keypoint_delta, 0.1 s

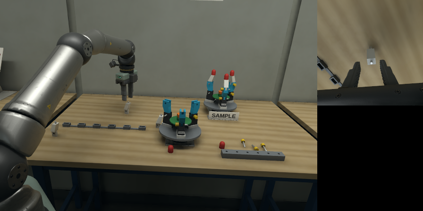R -137 373 1047, 0 100 -1, 47 0 88, 40. Base. Camera 465, 1 37 93, 100 -3 0

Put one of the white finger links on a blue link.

R497501501502500501500499503
